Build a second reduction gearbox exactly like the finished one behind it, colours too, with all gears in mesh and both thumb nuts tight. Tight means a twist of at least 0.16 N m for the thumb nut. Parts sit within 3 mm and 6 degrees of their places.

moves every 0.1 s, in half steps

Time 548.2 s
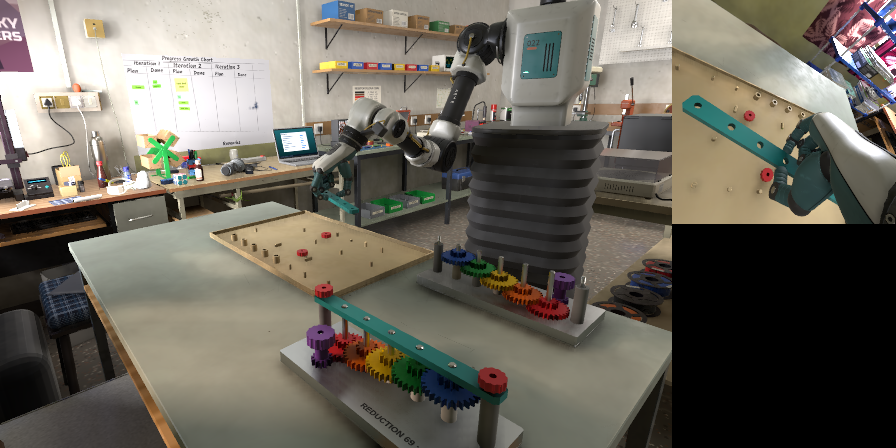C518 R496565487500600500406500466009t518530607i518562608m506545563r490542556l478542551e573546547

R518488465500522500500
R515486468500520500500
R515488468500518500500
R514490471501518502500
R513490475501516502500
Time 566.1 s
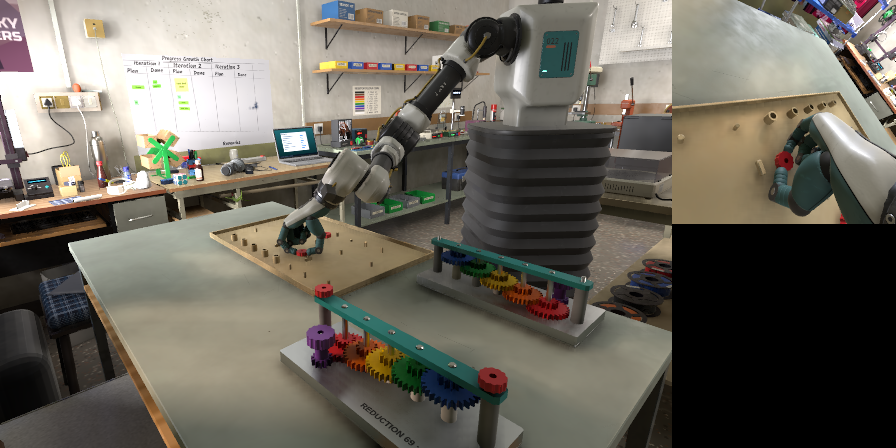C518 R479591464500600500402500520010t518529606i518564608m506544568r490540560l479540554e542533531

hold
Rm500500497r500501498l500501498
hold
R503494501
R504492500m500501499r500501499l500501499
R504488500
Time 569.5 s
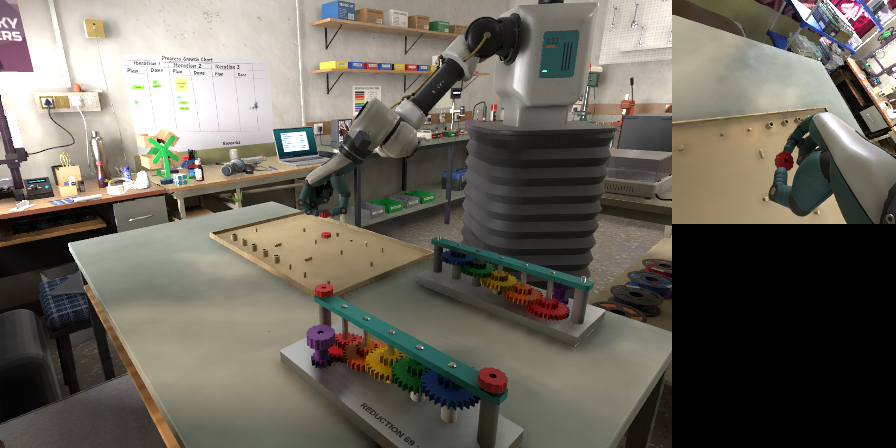C518 R494566455500600500401500510011t518529606i518564608m506545564r490543556l478542551e539530530

R546490470499478498500
R544490469500478500500
R544488469500480500500
R544486471500480500500
R547484472500480500500
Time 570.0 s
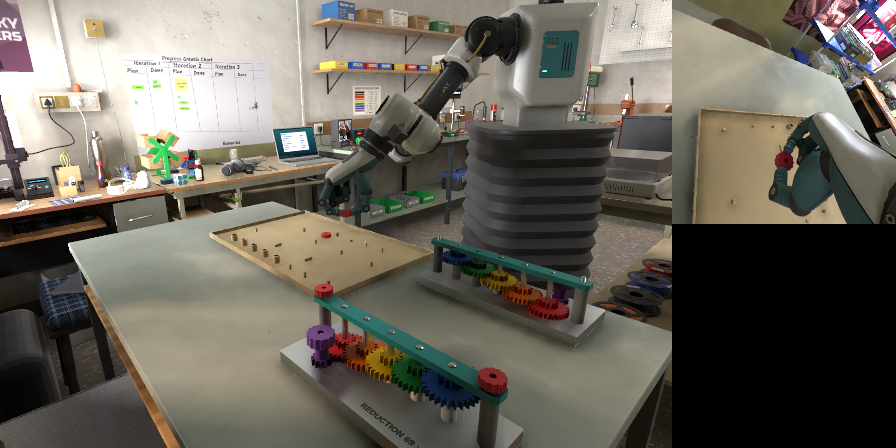C518 R504563447500600500400500492011t518529606i518564608m506545564r490543556l478542551e546535526

R545486473500480500500
R544486471500480500500
R544488469498478501500
R544488469498478501500
R544488469500480500500
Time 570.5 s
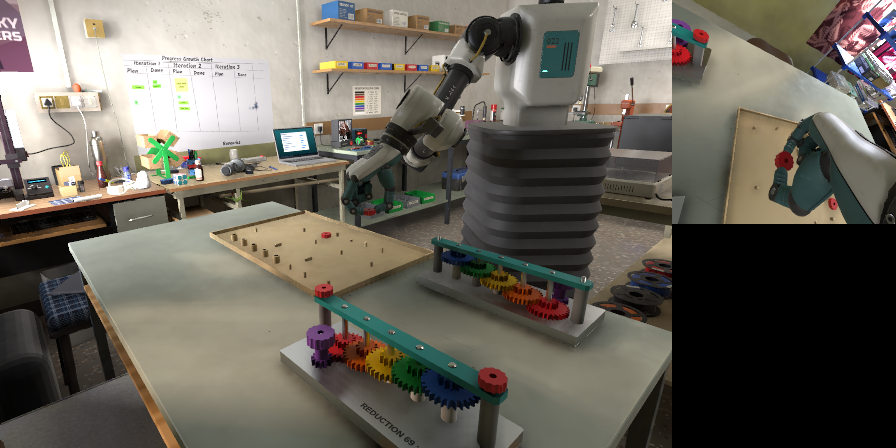C518 R515561439500600500404500473011t518529606i518564608m506545564r490543556l478542551e553540521

R544488469500480500500
R545488468500480500500
R544488469500480500500
R545490468499480498500
R544492469500480500500
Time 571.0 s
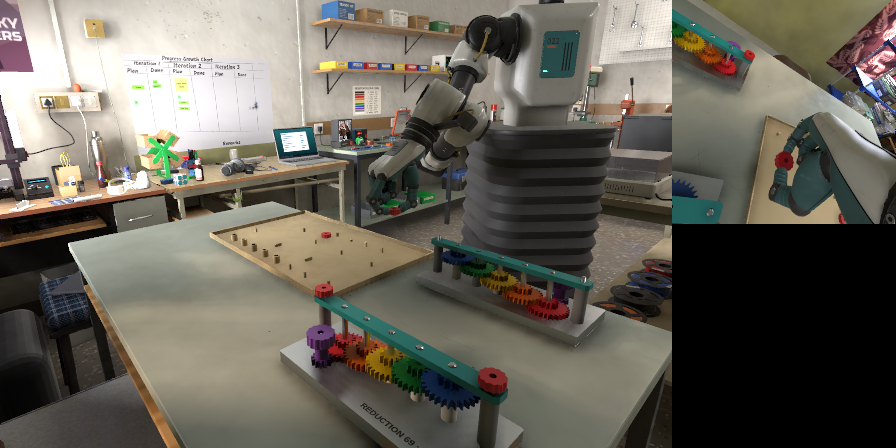C518 R526558431500600500410500457011t518529606i518564608m506545564r490543556l478542551e562542514

R544494469500478500500
R542496472500478500500
R542496472498480501500
R544494469498480501500
R544494469500480500500
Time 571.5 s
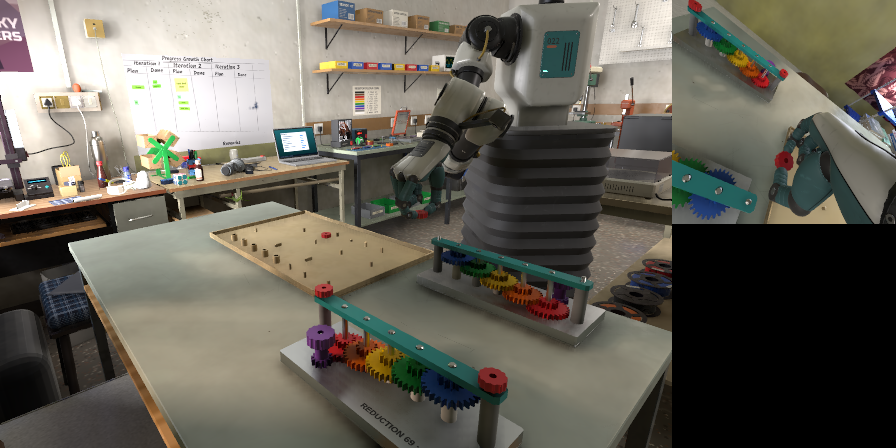C518 R537558423500600500419500441011t518529606i518564608m506545564r490543556l478542551e572544509

R544494469500480500500
R545496468499480498500
R545498468499478498500
R545496466498478501500
R544496465498480501500
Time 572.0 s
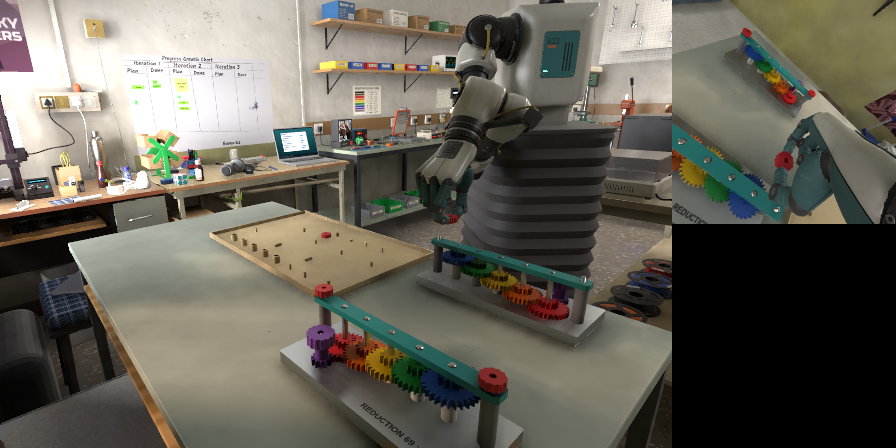C518 R548558414500600500432500427011t518529606i518564608m506545564r490543556l478542551e580543503

R542494465500480500500
R540492466500480500500
R541494468500480500500
R542498470498480501500
R544498469498478501500
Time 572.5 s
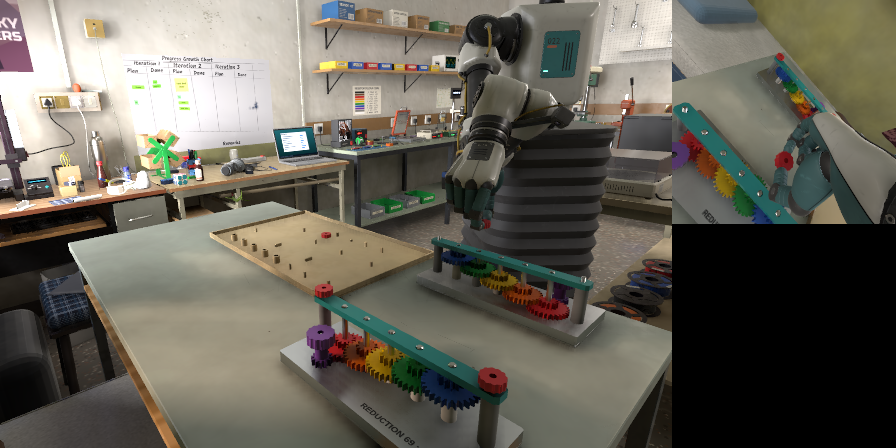C518 R558558405500600500446500416011t518529606i518564608m506545564r490543556l478542551e587541497

R545498466500478500500
R545498466500480500500
R545498466499480498500
R545498468499480498500
R544494469498480501500
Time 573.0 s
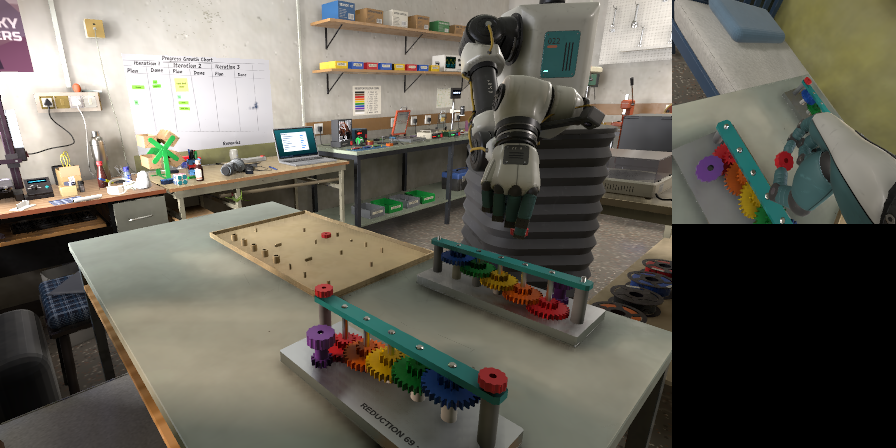C518 R569558396500600500462501407011t518529606i518564608m506545564r490543556l478542551e593538491

R544496469498482501500
R544496469498486501500
R542498470500492500500
R538496471
R537498474
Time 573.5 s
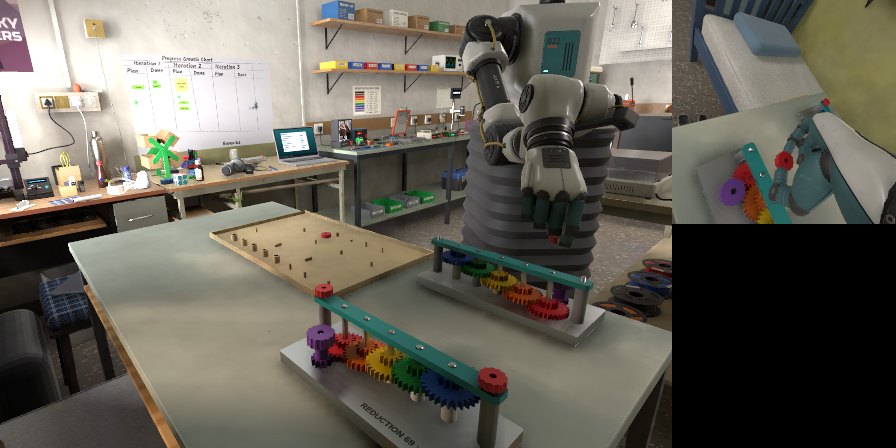C518 R579558387500600500472500404011t518529606i518564608m506545564r490543556l478542551e599533485

R532500478
R527502480
R520506485
R517510489
R512514493
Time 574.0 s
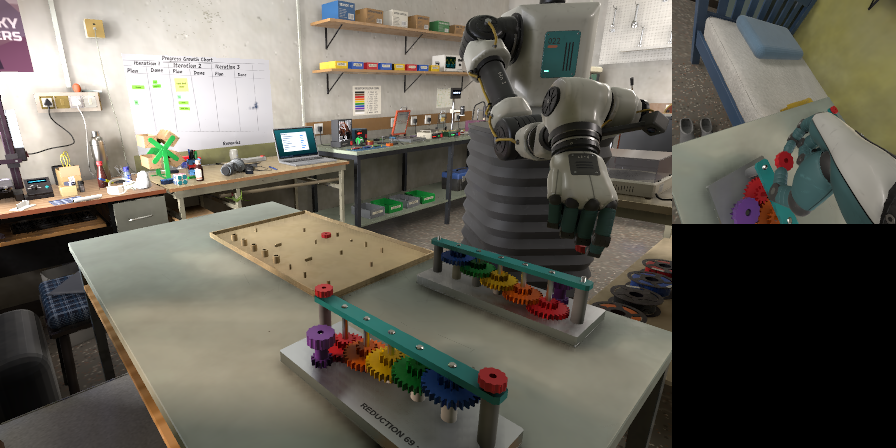C518 R585560382500600500472500404011t518529606i518564608m506545564r490543556l478542551e603529482

R507512497
R504510500
R503506501
R501502502
hold
